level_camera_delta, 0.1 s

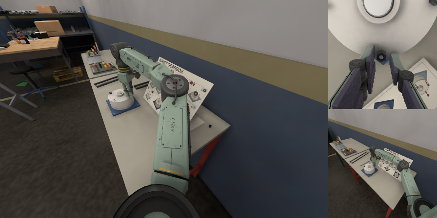R -210 394 585, 0 100 0, 26 0 97, 21. Base. Head -8 42. Camera 491, 0 67 74, 100 0 0

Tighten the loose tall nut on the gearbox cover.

R500499502500439500500
